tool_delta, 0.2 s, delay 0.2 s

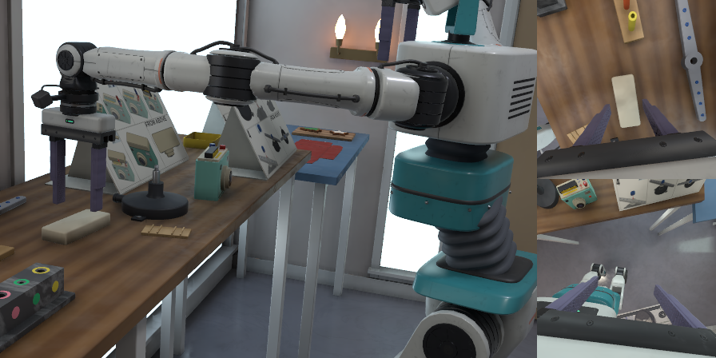R 306 79 1570, 0 100 0, 56 0 83, 128. L -328 368 1175, 0 100 -1, -93 0 37, 73. Base. Camera 430, 2 25 97, 100 -8 0

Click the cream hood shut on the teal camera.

R500500500 L500500510501499498500 B500500500
